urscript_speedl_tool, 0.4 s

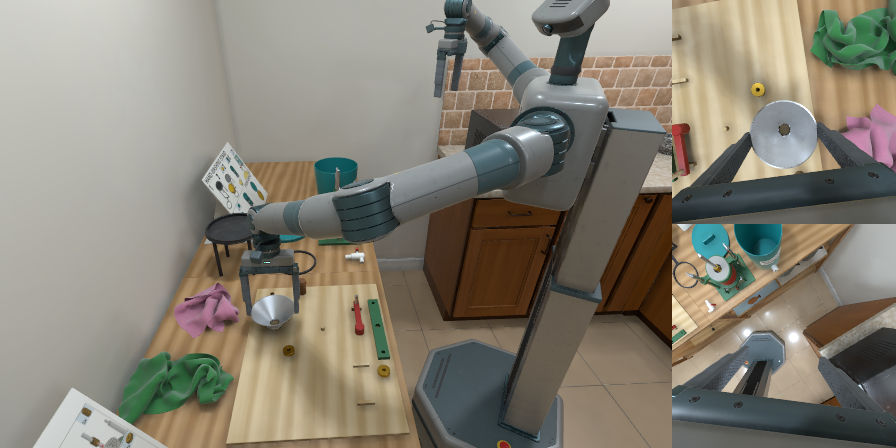R 391 256 1364, 0 100 0, 63 0 78, 128. L -178 698 735, 1 98 -17, -100 0 -4, 116. Base. Camera 771, -1 51 86, 100 1 0

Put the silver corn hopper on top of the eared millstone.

speedl(in_tool([-0.001, -0.001, 0.000, 0.00, 0.00, 0.00]), a=5) # right
rq_move(0) # right
speedl(in_tool([-0.104, -0.047, -0.126, 0.00, 0.00, 0.00]), a=5) # left
rq_move(43) # left
set_base([0.000, 0.000, 0.000])
